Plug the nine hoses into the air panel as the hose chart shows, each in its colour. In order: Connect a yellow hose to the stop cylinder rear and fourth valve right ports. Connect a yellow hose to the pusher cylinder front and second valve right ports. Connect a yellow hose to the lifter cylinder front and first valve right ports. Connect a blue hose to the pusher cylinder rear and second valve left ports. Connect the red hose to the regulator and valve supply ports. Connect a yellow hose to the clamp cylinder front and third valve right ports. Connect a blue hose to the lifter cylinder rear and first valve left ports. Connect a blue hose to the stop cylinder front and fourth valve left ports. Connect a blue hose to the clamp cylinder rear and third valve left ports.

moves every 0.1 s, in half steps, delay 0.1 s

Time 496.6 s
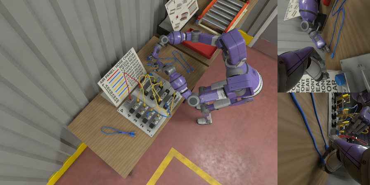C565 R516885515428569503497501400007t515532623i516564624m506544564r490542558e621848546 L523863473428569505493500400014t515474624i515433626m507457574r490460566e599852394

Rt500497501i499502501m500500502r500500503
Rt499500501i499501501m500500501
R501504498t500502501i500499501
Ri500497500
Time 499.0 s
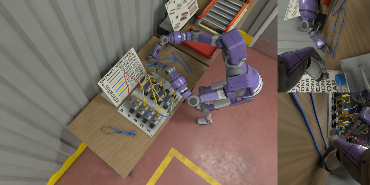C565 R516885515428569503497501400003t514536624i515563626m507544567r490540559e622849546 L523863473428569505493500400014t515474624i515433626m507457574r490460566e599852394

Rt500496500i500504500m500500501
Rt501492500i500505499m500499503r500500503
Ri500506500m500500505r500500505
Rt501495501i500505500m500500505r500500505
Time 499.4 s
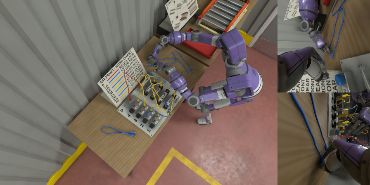C565 R516885515428569503497501400009t514530624i515567625m507543569r490540560e621849546 L523863473428569505493500400014t515474624i515433626m507457574r490460566e599852394

Ri500501501r500500504
Rm499500502
Ri500499500m499500502r500500502
Ri500499500
Ri500499499
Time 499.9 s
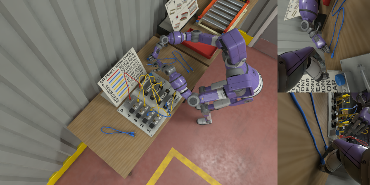C565 R516885514428569503497501400014t515527625i515570626m506543574r490540566e621849546 L523863473428570505493500400014t515474624i515433626m507457574r490460566e599852394

hold
Ri500498500
Rt500502500
R501504498t500505500i500496500
R502506496t500505500i500495500
R502508496t500505500i500494500
Rt500505500i500494500
Rt501505500i501493500
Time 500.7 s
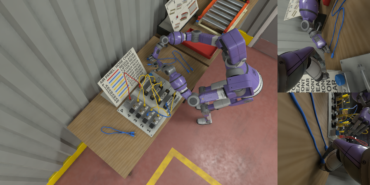C565 R516885514428569503497501400008t514532625i515566626m506543574r490540566e622849546 L523863473428569505493500400014t515474624i515433626m507457574r490460566e599852394

Rt500505500i501492500
Rt500505500i501491499
Rt500505498i501492497
Rt503518493i504479492m500500498r500500498
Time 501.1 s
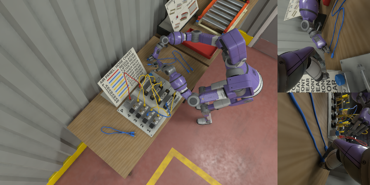C565 R516885513427569503497501400003t514535625i515563627m506543574r490540566e622849546 L523863473428569505493500400014t515474624i515433626m507457574r490460566e599852394

Rt504529486i506468485m500500497r500500497
Rt505533483i508464481
Ri507463481m500500497r500500497
Rt505530485m500500497r500500497
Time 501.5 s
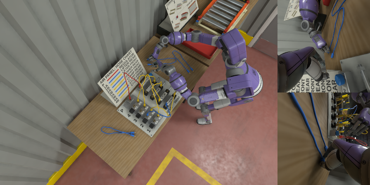C565 R516885513427569503497501400000t515539623i515563626m506544572r490540564e622849546 L523863473428569505493500400014t515474624i515433626m507457574r490460566e599852394

Rm500500497
R501502503m500500497r500500497
R501496503501500498500
R501484507m500500497r500501497 L499502506
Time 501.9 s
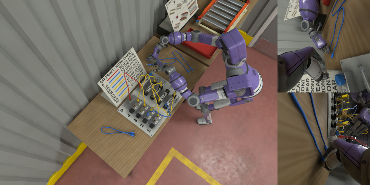C565 R516885513427569503497501400000t515539623i515562626m506544569r490540560e622849546 L523863473428569505493500400014t515474624i515433626m507457574r490460566e599852394

R503468513497498501500t504525488i505468485m500500497r500501497 L497506514
R509458527497496501500t503517493i503476490 L497512534
R515456543500496500500t503512496i502480493m500500497r500501498 L495520551
R519454556500494500500t503513495i503481493 L494528571
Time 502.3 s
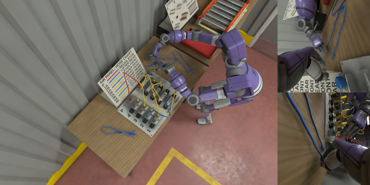C565 R517880516428569501498500400000t514538624i515562626m506544565r490541557e623847548 L523864476428570505493500400014t515474624i515433626m507457574r490460566e599852397

R521454566500492500500t503514495m500501498r499501499 L491534581e498486568
R520456568500492500500t503517494i503481493r499501500 L492532583e493472564
R520460563501492498500t503515495i503482494 L494530575e492464556
R516472548r500501500 L495522555e494468544
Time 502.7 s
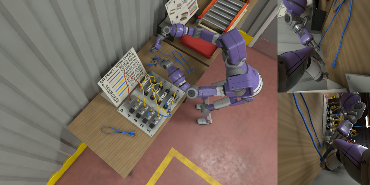C565 R522870529427569498503500400001t515537624i515561626m506545563r490542556e625842553 L521871492428570505493500400014t515474624i515433626m507457574r490460566e598848410

R510478534 L497514538e497478532
R505490516500498500500 L497508519
R502496505
hold
